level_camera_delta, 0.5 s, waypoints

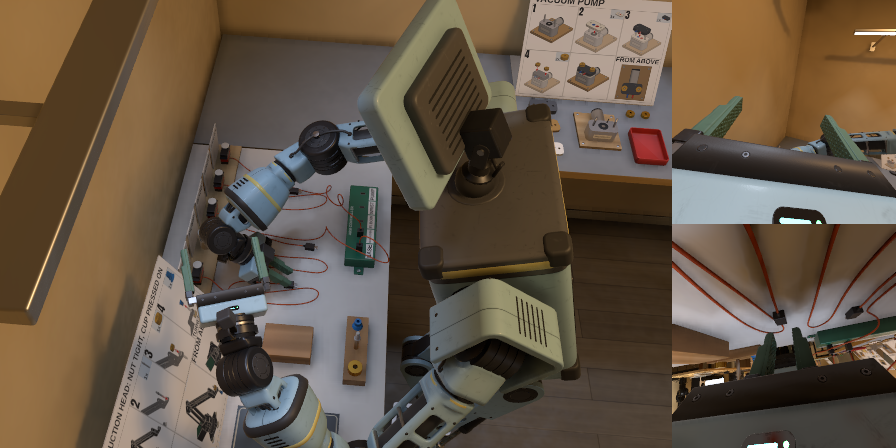R -72 1421 931, 71 70 -5, 6 0 100, 24. L -164 995 701, -25 -34 91, 96 6 28, 110. Base. Camera 1462, 3 79 61, 100 -3 0

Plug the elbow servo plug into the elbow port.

R500521500500500501500 L500500500 B500500500
